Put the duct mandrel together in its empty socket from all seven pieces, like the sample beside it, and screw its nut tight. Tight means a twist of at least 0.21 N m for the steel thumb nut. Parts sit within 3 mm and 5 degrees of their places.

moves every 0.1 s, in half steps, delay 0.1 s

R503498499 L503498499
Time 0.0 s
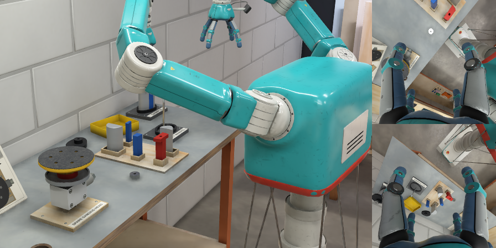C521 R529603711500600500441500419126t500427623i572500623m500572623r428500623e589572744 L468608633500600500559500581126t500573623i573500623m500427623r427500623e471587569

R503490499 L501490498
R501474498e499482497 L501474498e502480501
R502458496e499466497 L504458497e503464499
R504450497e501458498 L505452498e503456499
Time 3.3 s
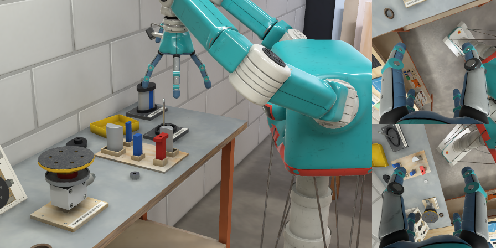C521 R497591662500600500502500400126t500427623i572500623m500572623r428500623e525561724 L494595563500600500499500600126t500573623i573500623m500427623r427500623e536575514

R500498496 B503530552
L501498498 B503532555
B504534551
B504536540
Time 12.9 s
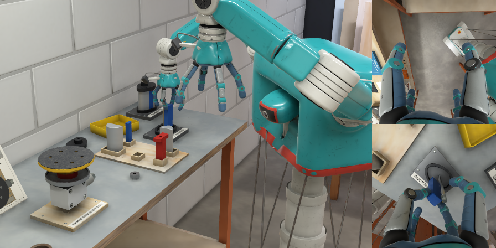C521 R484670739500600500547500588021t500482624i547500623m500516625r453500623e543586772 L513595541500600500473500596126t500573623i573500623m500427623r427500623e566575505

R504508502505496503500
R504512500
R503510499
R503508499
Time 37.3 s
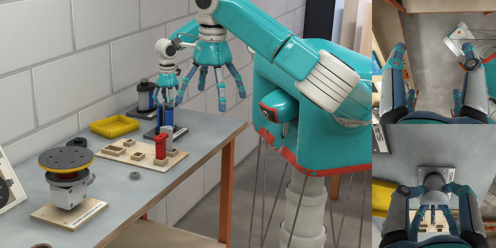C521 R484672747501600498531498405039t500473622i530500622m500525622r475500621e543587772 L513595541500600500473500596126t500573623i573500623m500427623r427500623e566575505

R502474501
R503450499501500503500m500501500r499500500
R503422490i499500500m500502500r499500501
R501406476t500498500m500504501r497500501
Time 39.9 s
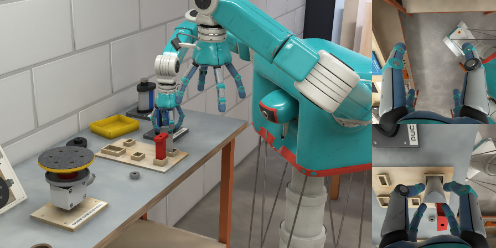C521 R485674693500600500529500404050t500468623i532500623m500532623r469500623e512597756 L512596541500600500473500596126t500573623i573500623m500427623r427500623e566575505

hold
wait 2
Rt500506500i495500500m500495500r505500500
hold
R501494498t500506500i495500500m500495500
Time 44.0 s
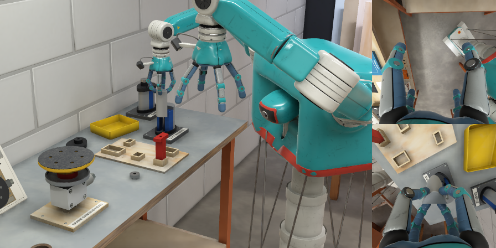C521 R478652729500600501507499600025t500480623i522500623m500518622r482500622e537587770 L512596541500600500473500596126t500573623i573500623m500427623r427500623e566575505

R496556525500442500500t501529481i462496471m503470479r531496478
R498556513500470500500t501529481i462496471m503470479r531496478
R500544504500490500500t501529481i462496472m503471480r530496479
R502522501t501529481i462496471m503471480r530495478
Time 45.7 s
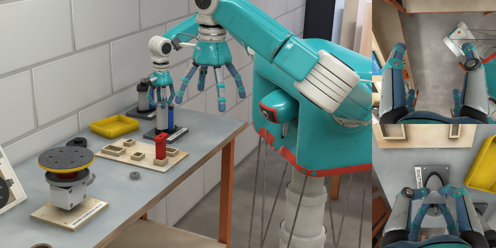C521 R478667736500600500472500596025t500480623i522500623m500518622r482500622e537589770 L513596541500600500473500596126t500573623i573500623m500427623r427500623e566575505

R502506501t501529481i462495471m505473482r529494480
R502506501t501529481i462495471m505473483r529494480
R503504499t501529481i462495471m505473483r529494481
R503504499t501529481i462495471m505473483r529494481
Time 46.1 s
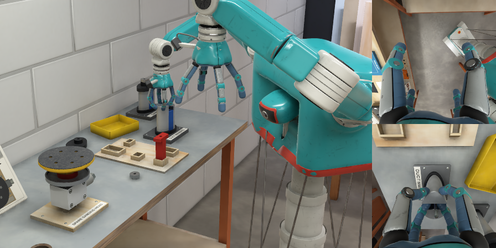C521 R478670736500600500472500596025t500480623i522500623m500518622r482500622e537590770 L512596541500600500473500596126t500573623i573500623m500427623r427500623e566575505

R501504498t501529481i462494471m505473483r529493481
R501504498t501529480i462494470m505473483r529493480
R500502500t501529481i462494471m505474484r528493481
R500498500t501529481i462494471m505474484r528493481
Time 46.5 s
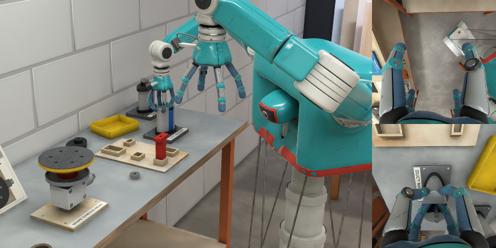C521 R478672736501600500472500596025t500480623i522500623m500518622r482500622e536590770 L512596541500600500473500596126t500573623i573500623m500427623r427500623e566575505

Rt501529481i462494470m505474484r528493481
Rt501529481i462494470m505474484r528493481
Rt501529481i462494470m505474484r528493481
Rt501529481i462494470m506474484r528493481
Rt501529481i462494470m506474484r528493481
Rt501529481i462494470m506475484r528492481
Rt501529481i462494470m506475485r528492482
R502498501t501523487i468497479m504480489r522497487
Rt500508497i488498495m502493497r508498497
R502496501t500499500i501500500m500501500r499500500
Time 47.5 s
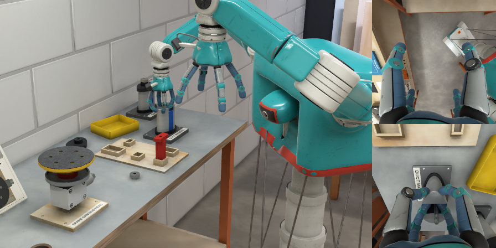C521 R478672736500600500472500596025t500479623i522500623m500518622r482500622e536590770 L513596541500600500473500596126t500573623i573500623m500427623r427500623e566575505

R502494501t500498500i502500500m500502500r498500500
R502490501t500497500i502500500m500503500r496500500
R501474498t500497499i502500499m500504500r496500500
R501454498
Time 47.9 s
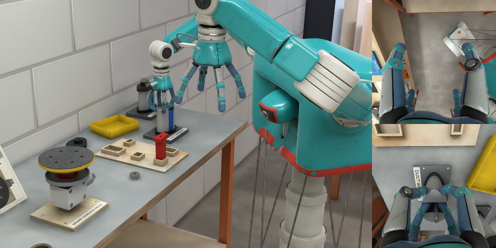C521 R478671736500600500472500596032t500476623i525500623m500521622r479500622e536590770 L513596541500600500473500596126t500573623i573500623m500427623r427500623e566575505

R503428495500502500500i501500500m500503500r498500500
R501410485500506500500t500499500m500503500r498500500
R504430448500520500500m500503501r497500501
R504462410500532500500
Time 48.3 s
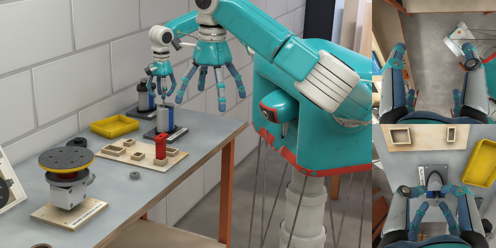C521 R478655733500600500476500597037t500474623i526500623m500525622r476500622e539587770 L513596541500600500473500596126t500573623i573500623m500427623r427500623e566575505

R503488389500538500500
R506502384500542500500
R508506383500542500500e422520460
R508504383498542499500e418520449
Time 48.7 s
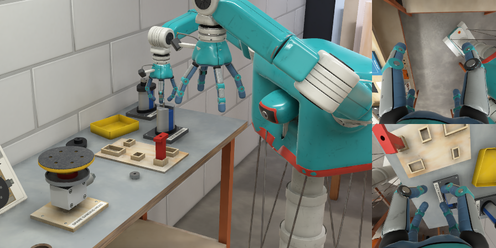C521 R479654708500600501505499600039t500474623i526500623m500526623r474500623e527591766 L512596541500600500473500596126t500573623i573500623m500427623r427500623e566575505

R506502384498544499500e419524443
R505506386499544502500e420524432
R505520395499538502500
R505532412500532500500
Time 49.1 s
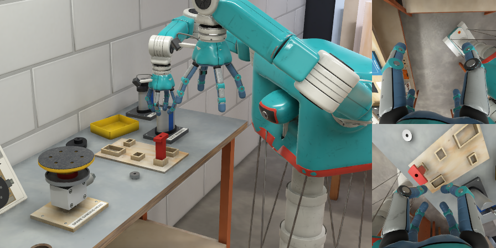C521 R480656683500600500536500593039t500474623i526500623m500526623r474500623e508596753 L512596541500600500473500596126t500573623i573500623m500427623r427500623e566575505

R502538447500520500500
R501536480
R503522499
R502504501
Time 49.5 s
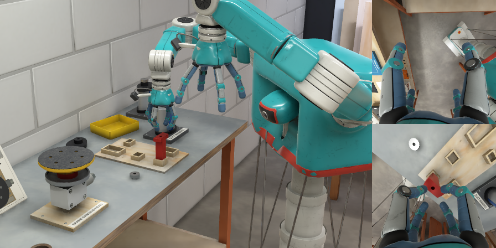C521 R480665673500600501547499588039t500474623i526500623m500526623r474500623e500602742 L512596541500600500473500596126t500573623i573500623m500427623r427500623e566575505

hold
hold
hold
hold
Rt500497501i504500501m500503501r496500501
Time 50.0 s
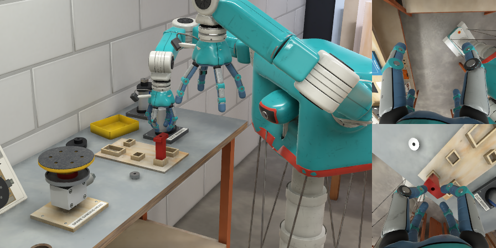C521 R480665673500600500547500588039t500474623i526500623m500526623r474500623e500602742 L512596541500600500473500596126t500573623i573500623m500427623r427500623e566575505

Rt500486504i516500503m500514503r482500504
Rt500470504i540500502m500530503r458500501
Rt500464501i555500492m500539500r439500488
Rt500469497i549500486m500534497r452500486
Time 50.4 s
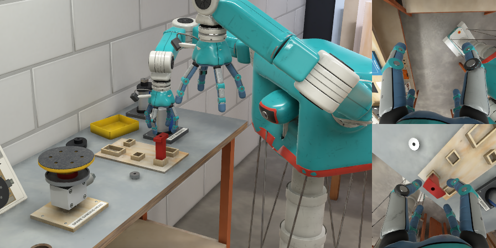C521 R480665673500600500547500588079t500453627i551500627m500545627r447500627e500602743 L512596541500600500473500596126t500573623i573500623m500427623r427500623e566575505

Rt500482496i529500487r469500484
Rt500491497i514500492r487500490
Ri509500493r492500493
Ri507500494
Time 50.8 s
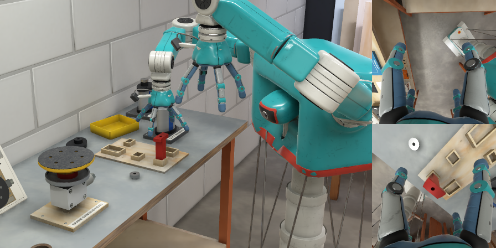C521 R480665673500600500547500588126t500429624i591500613m500572624r407500611e500602743 L513596541500600500473500596126t500573623i573500623m500427623r427500623e566575505

R502506501t500510500m500492500
R502524501t500513500m500489500
R502536501t500512500m500489500
R500538500t500508499m500490499
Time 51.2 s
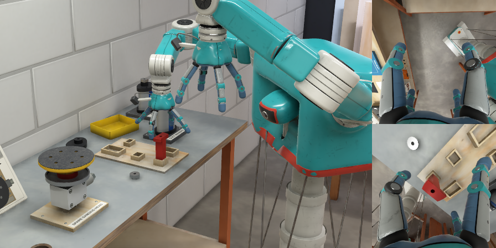C521 R480669673500600500547500588112t500438624i593500612m500563624r404500608e499604742 L513596541500600500473500596126t500573623i573500623m500427623r427500623e566575505

R501526498t500505499m500490499
Rt500505500m500490500
Rt500505500m500489500
Rt500506500m500495500
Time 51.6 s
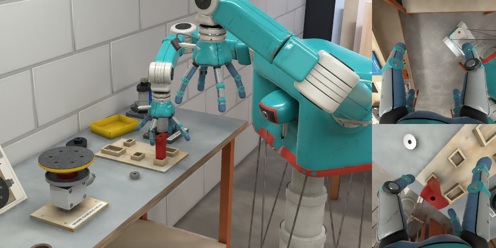C521 R480674673500600500547500588093t500446623i593500612m500552623r404500608e499607742 L513596541500600500473500596126t500573623i573500623m500427623r427500623e566575505

Rt500507500m500495500
Rt500499501m500496500
R502496501t500508500i502500498m500480497r501500502
Rt500502500i504500497m500499500r500500501
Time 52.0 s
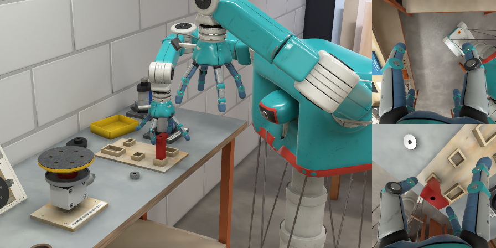C521 R480674673500600500547500588081t500450624i592500612m500545623r404500608e499607742 L513596541500600500473500596126t500573623i573500623m500427623r427500623e566575505

Rt500503499m500503500
Rt500504500m500500501
Rm500495500
Rt500505500m500495500r499500499
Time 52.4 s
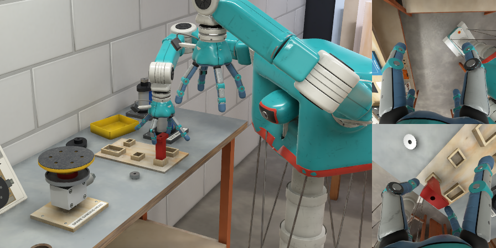C521 R480674673500600500547500588071t500456623i594500610m500540623r405500610e499607742 L513596541500600500473500596126t500573623i573500623m500427623r427500623e566575505

Rt500505500m500495500
Rt500505500m500495500
Rt500505500m500495500
Rt500505500m500495500
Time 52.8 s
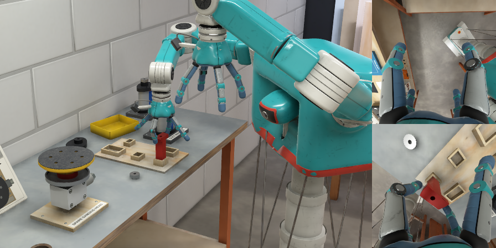C521 R480674673500600500547500588059t500462623i595500610m500534623r405500610e499607742 L513596541500600500473500596126t500573623i573500623m500427623r427500623e566575505

Rt500505500m500495500
Rt500503500m500499500
Rt500512496i500500499m500482494r500500499
Rt500522491i498500502m500467484r502500502
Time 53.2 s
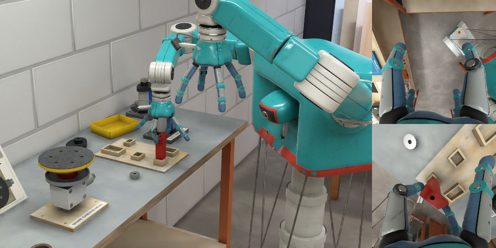C521 R480674673500600500547500588054t500466624i595500610m500533624r405500610e499607742 L513596541500600500473500596126t500573623i573500623m500427623r427500623e566575505

Rt500529486i495500504m500459475r505500504
Ri495500504m500460476r505500504
Rt500529486i495500504m500460476r505500504
Ri495500504r505500504
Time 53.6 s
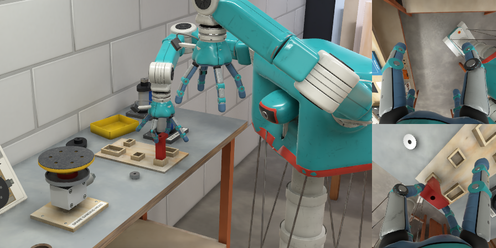C521 R480674673500600500547500588050t500468622i590500614m500531623r410500614e499607742 L512596541500600500473500596126t500573623i573500623m500427623r427500623e566575505

Rt500528487
hold
R502484501
R502464501
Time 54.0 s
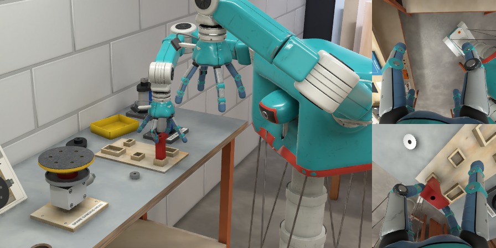C521 R480674673500600500547500588050t500468622i586500617m500531623r414500617e499607742 L512596541500600500473500596126t500573623i573500623m500427623r427500623e566575505

R502436501
R502406501
R501386503e510440503
R500380504500502500500
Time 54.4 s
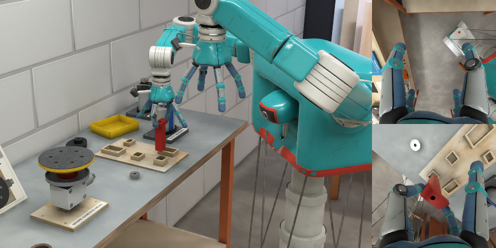C521 R480658673500600500547500588049t500468622i585500617m500531623r415500617e500601743 L512596541500600500473500596126t500573623i573500623m500427623r427500623e566575505

R502386523500516500500
R503398555500536500500
R502426589500558500500
R502464614500574500500
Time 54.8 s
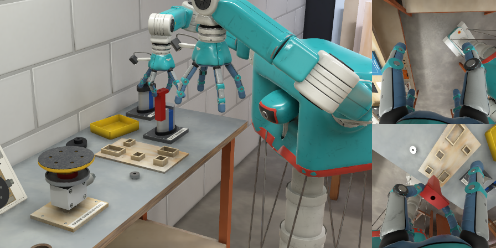C521 R480635682500600500563501578049t500468622i585500617m500531623r415500617e506589747 L512596541500600500473500596126t500573623i573500623m500427623r427500623e566575505

R501488624498582499500
R502496627499584497500
R502498627501584498500
R504498623502582501500
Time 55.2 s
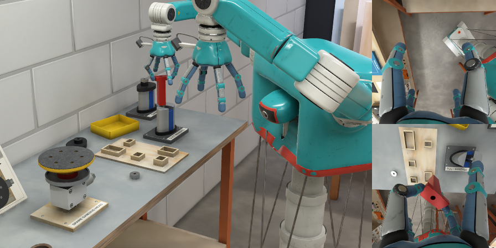C521 R480633710501600499597500525049t500468622i585500617m500531623r415500617e525586763 L512596541500600500473500596126t500573623i573500623m500427623r427500623e566575505

R502498623502582501500
R502498623500582500500
R502504598500564500500
R503516560500540500500
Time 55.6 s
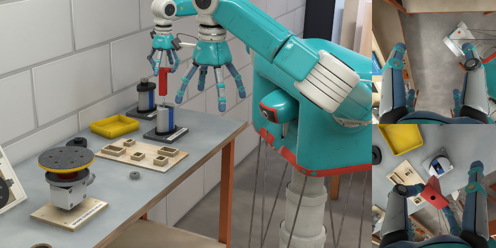C521 R481634736500600499593500464049t500468622i585500617m500531623r415500617e543583771 L513596541500600500473500596126t500573623i573500623m500427623r427500623e566575505

R502518526503518499500
R501506507
R500498500500500500500
hold
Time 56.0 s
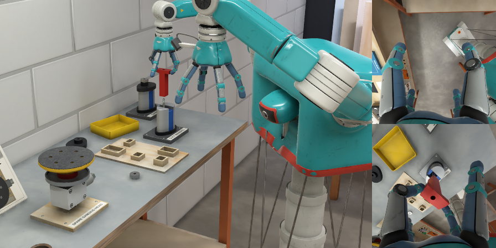C521 R481637742500600500588500453049t500468622i585500617m500531623r415500617e547583771 L512596541500600500473500596126t500573623i573500623m500427623r427500623e566575505

hold
hold
R501500498502498501500
R502506496504496500500
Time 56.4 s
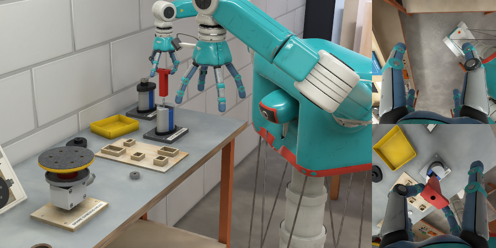C521 R481637742500600499588500453049t500468622i585500617m500531623r415500617e547583771 L513596541500600500473500596126t500573623i573500623m500427623r427500623e566575505

R503508495
R502508496502498501500
R503510499
R504510500
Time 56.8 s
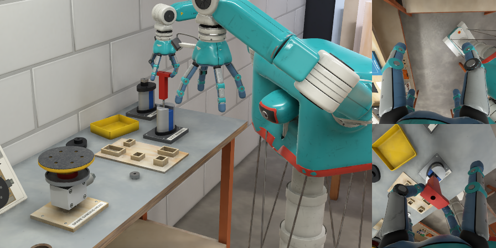C521 R481640741500600502589501455049t500468622i585500617m500531623r415500617e546583771 L513596541500600500473500596126t500573623i573500623m500427623r427500623e566575505

R503516499
R500522500
R502522501
R502520501
